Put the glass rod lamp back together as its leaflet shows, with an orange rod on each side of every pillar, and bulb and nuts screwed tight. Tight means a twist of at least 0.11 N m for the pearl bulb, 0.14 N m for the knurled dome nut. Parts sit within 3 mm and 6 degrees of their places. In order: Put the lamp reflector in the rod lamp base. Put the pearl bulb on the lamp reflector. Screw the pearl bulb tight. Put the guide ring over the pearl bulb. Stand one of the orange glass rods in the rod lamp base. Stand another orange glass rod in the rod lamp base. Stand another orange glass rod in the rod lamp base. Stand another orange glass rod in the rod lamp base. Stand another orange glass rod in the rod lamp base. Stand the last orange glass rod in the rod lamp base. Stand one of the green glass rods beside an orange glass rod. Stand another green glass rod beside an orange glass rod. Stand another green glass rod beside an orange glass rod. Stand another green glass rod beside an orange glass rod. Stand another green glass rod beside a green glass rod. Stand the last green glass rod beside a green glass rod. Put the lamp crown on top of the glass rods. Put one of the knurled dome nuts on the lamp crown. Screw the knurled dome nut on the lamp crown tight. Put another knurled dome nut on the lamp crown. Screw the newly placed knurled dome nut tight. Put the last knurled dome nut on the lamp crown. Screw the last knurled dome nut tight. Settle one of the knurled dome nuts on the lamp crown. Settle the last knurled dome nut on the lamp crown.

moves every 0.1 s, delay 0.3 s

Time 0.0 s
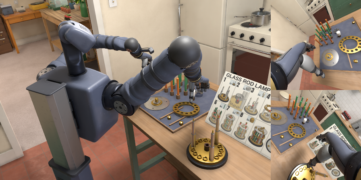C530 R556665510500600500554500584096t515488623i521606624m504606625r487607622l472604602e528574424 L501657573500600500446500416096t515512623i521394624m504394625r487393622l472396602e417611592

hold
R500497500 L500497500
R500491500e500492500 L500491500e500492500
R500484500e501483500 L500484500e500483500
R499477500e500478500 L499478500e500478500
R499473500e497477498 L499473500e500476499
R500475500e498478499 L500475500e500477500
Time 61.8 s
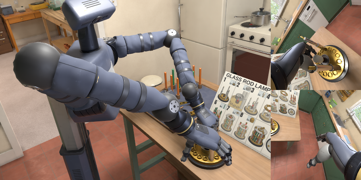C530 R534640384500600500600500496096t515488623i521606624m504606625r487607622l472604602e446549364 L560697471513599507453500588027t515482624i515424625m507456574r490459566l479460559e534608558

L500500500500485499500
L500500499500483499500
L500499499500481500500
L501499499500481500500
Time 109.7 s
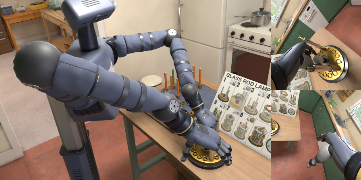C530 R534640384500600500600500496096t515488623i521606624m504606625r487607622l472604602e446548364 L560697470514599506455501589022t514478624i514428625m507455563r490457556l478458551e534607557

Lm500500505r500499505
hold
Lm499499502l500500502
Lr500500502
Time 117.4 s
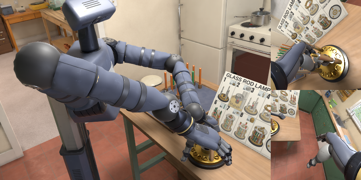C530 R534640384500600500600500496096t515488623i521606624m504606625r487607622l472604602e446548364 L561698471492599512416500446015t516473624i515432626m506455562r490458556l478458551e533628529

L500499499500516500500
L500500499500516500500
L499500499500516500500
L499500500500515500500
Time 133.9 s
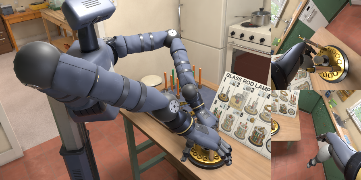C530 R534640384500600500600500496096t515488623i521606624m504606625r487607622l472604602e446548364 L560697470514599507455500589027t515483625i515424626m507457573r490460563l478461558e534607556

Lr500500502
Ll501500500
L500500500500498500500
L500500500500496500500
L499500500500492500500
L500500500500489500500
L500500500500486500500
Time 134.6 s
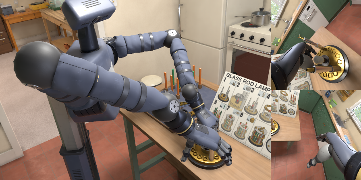C530 R534640384500600500600500496096t515488623i521606624m504606625r487607622l472604602e446548364 L561697470514599507454500589027t515482625i515424626m507456574r490460566l479461560e534608556

L500500499500484500500
L500500499500482500500
L500500499500481500500
L500499500500481500500
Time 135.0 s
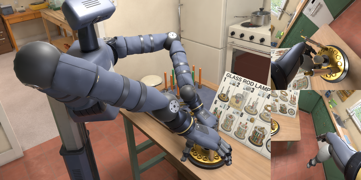C530 R534640384500600500600500496096t515488623i521606624m504606625r487607622l472604602e446548364 L560698470512599509438500578027t515482625i515424626m507456574r490460566l479461560e534613556

L500499500500482500500
L501499500500482500500
L501501500500482500500
L501501499500482500500
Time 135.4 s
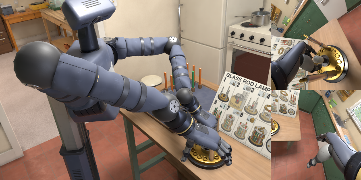C530 R534640384500600500600500496096t515488623i521606624m504606625r487607622l472604602e446548364 L560697470508599512418500558027t515482625i515424626m507456574r490460566l479461560e534617553

L501500499501481500500
L500500500501481500500
L500500500500482499500
L500500500500482499500
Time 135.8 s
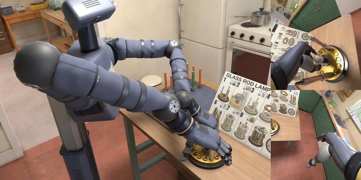C530 R534640384500600500600500496096t515488623i521606624m504606625r487607622l472604602e446548364 L561697470505599513406500533027t515482625i515424626m507456574r490460566l479461560e535620547

L500500501500481500500
L500500501500481500500
L500500500500482500500
L500500500501482500500
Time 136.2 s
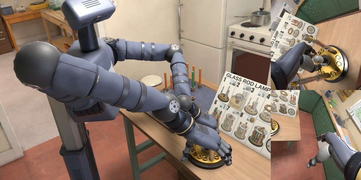C530 R534640384500600500600500496096t515488623i521606624m504606625r487607622l472604602e446548364 L561698470502599514400501509027t515482625i515424626m507456574r490460566l479461560e535623542

L500500500501482500500
L500500500500482500500
L500499500500481500500
L500499500500481500500
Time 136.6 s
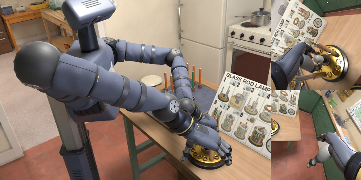C530 R534640384500600500600500496096t515488623i521606624m504606625r487607622l472604602e446548364 L560697470497599514403501477027t515482625i515424626m507456574r490460566l479461560e534626534

L501500500500482500500
L501500500500482500500
L501500500500481500500
L501500501500481500500
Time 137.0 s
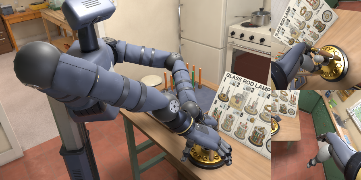C530 R534640384500600500600500496096t515488623i521606624m504606625r487607622l472604602e446548364 L560697470493599512413500451027t515482625i515424626m507456574r490460566l479461560e533629529

L500500501500482500500e495509489
L500500501500482500500
L500500501500482500500
L500500501500483500500
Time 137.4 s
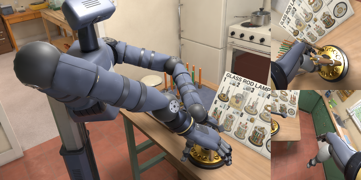C530 R534640384500600500600500496096t515488623i521606624m504606625r487607622l472604602e446548364 L561697470490599510430500428027t515482625i515424626m507456574r490460566l479461560e531632523

L500500500500486500500
L501500500500489500500
L500500500500492500500
L500500501500495500500
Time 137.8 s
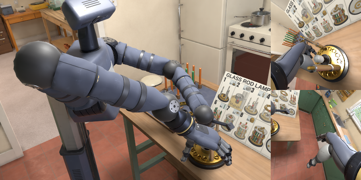C530 R534640384500600500600500496096t515488623i521606624m504606625r487607622l472604602e446548364 L561697470488599507449500414027t515482625i515424626m507456574r490460566l479461560e530634520

hold
hold
hold
Lt500493500i500506500
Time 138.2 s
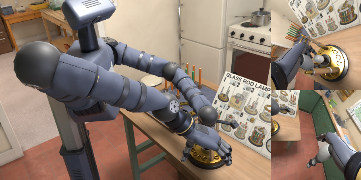C530 R534640384500600500600500496096t515488623i521606624m504606625r487607622l472604602e446548364 L561697470487599505461500408027t515482625i515424626m507456574r490460566l479461560e529634517

hold
Li500506500
Lt500494500i500506500
Lt500494500i500506500
Lt500494500i500501500
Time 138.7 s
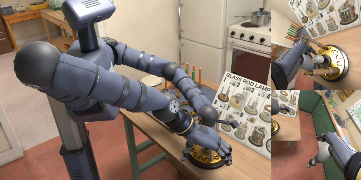C530 R534640384500600500600500496096t515488623i521606624m504606625r487607622l472604602e446548364 L561698470487599505461500408020t515478625i515428626m507456574r490460566l479461560e529635518

Lt500495498i501506498
Lt501489497i502512497m500500498r500500497l500500498
Lt501485495i502517495m500500497
Lr500500497l501500497
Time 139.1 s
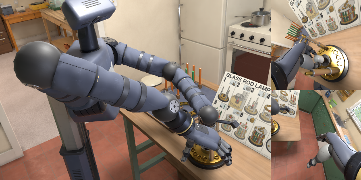C530 R534640384500600500600500496096t515488623i521606624m504606625r487607622l472604602e446548364 L561697470487599505461500408015t515473625i515431626m507456574r490460566l479461560e529634518

Li502516496m500500497r500500497l501499497
L499499500500501500500m500500497r500500497
L499499500500503500500m500500497l500500498
L499500499500506500500m500500497r500500497l500500498
L499500499500509500500
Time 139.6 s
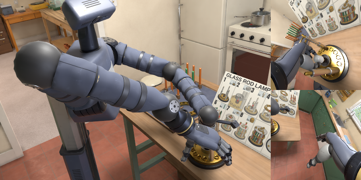C530 R534640384500600500600500496096t515488623i521606624m504606625r487607622l472604602e446548364 L561698470487599505461500408014t515473624i515432625m507456570r490460562l479460556e529635518

L499500499500512500500m500500497r500499497l500499498
L500500499500514500500
L500500499500515500500m500500497r500499498l500499498
L500499500500516500500
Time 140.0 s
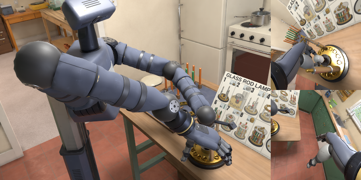C530 R534640384500600500600500496096t515488623i521606624m504606625r487607622l472604602e446548364 L561698470488599507449500414013t516472624i515432626m507456566r490460559l479460554e530634520

L500499500500517500500
L500499500500517500500m500499499r500499499l500499499e503498512
L500499499500516500500
L500500499500516500500
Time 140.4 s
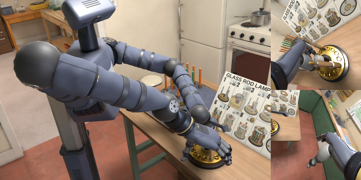C530 R534640384500600500600500496096t515488623i521606624m504606625r487607622l472604602e446548364 L561698470490599511430500429013t516472624i515432626m507456563r490459557l478459552e531631524

L500500499500517500500
L500500499499517500500t497486496r499499499
L500500499499517500500
L499500499500517500500
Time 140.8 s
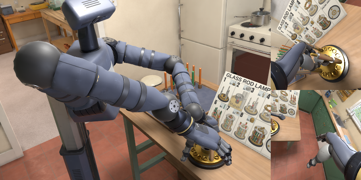C530 R534640384500600500600500496096t515488623i521606624m504606625r487607622l472604602e446548364 L560698471493599513414501448014t518472624i515432626m507455563r490458556l478458551e533630529

L500499499500517500500
L500499499500517500500
L499500500500516500500t495487496i503517495
L499500500500516500500
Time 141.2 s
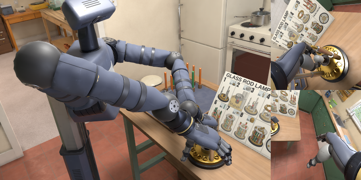C530 R534640384500600500600500496096t515488623i521606624m504606625r487607622l472604602e446548364 L561698470496599514404501471014t518472624i514432626m507455563r490457556l478458551e534627534

L499500501500514501500
L499500500500512501500
L499500501500510500500
L499499501500507500500
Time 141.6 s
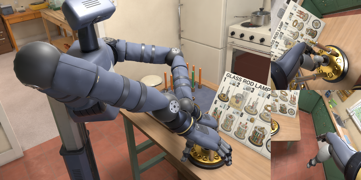C530 R534640384500600500600500496096t515488623i521606624m504606625r487607622l472604602e446548364 L561698470499599515400501492013t518472624i515432626m507455563r490457556l478458551e534625537

L500499502500504500500t493487496
hold
hold
hold
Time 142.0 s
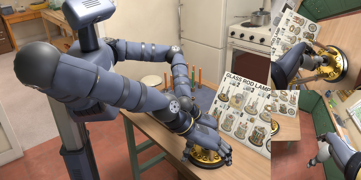C530 R534640384500600500600500496096t515488623i521606624m504606625r487607622l472604602e446548364 L561698469501599515400500505012t518471624i515433625m507455563r490457556l478458551e535623540

hold
Lt492488496
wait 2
Lt496494498i502509498
Lt501500500i500500501
Lt500501500i500498500
Lt500503500i500497500
Lt499504500i500497499
Lt498507500i500494499m500501503r500501502l500501501
L500500500t497506500i500496500m500501507r500502506l500500503
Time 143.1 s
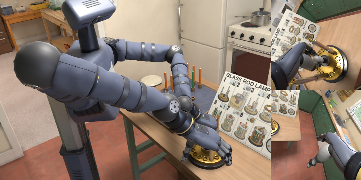C530 R534640384500600500600500496096t515488623i521606624m504606625r487607622l472604602e446548364 L561697470501599515400500505015t520473624i515431626m507455563r490457556l478458551e535623541

L500500499t497504500m500502507r500501504l500501503
R499500500 Lm499501507r501502504l501502506
Lm499500505r500501505
Lt499501500l500500503
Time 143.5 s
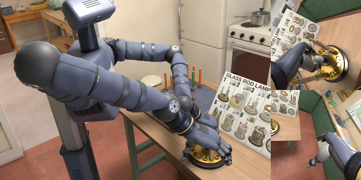C530 R534640384500600500600500496096t515488623i521606624m504606625r487607622l472604602e446548364 L561697470501599515400500505024t517480624i515426625m507456567r490459559l478459553e535623541

Lr500499503l500500502
Lt499500500m500500501r500500502
Ll501501502
Lr500500501
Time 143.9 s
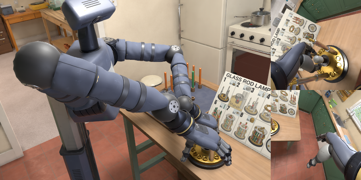C530 R534640384500600500600500496096t515488623i521606624m504606625r487607622l472604602e446548364 L561697470501599515400500505025t516481624i515425626m506457573r490460565l478460558e535623541

L500500501500499500500
L500501501500498500500
L501502502500497500500
L501502502500495500500
L501502502500495500500
L500502501500496500500
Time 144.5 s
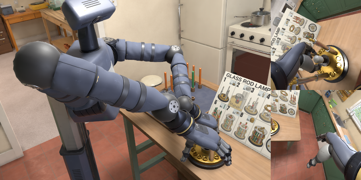C530 R534640384500600500600500496096t515488623i521606624m504606625r487607622l472604602e446548364 L561698470501599515400500503024t515481624i515425626m506457574r490460566l479461560e535623540

hold
L500500500500499500500
L500500500
hold
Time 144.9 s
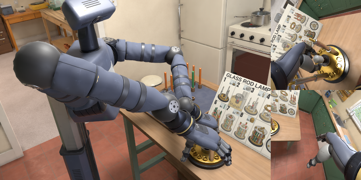C530 R534640384500600500600500496096t515488623i521606624m504606625r487607622l472604602e446548364 L561699471500599515400500497024t515481624i515425626m506457574r490460566l479461560e534624540

hold
Lt500496500i500506500
hold
Lt500496500i500506500
Lt500496500i500506499
Li500506500
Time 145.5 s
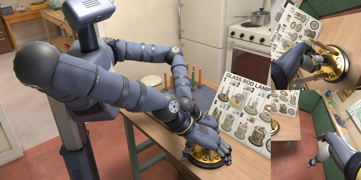C530 R534640384500600500600500496096t515488623i521606624m504606625r487607622l472604602e446548364 L561699471500599515400500496022t515479624i515428626m506457574r490460566l479461560e534624539

Lt500501500i500506500
Lt500496499i501506499l500500499
Lt501489497i502511496m500500497r500500497l500500497
Lt501482495i502516494
Lt501483496m500500497r500500497l501500497
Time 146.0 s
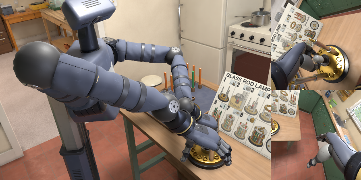C530 R534640384500600500600500496096t515488623i521606624m504606625r487607622l472604602e446548364 L561699471500599515400500496016t515477624i515434626m506457574r490460566l479461559e534624539

R500500500 Lt501483496i502516495m500500497r500500497l501499497
Lm500500497r500500497
L500500500500502500500m500500497r500500497l500500498
L499499500500504500500m500500497r500500497l500500498
L499499501500505500500
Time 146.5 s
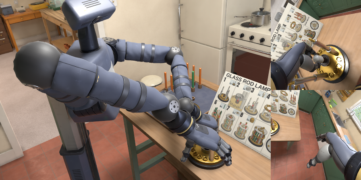C530 R534640384500600500600500496096t515488623i521606624m504606625r487607622l472604602e446548364 L561699471500599515400500496014t515475624i515434625m506457570r490460562l479460555e534624539

L499500501500506500500i503517495m500500497r500499497l500499498
L499499500500507500500
L500499500500508500500e500500508
L500500500500509500500t499485496m500499498r500499499l500499499
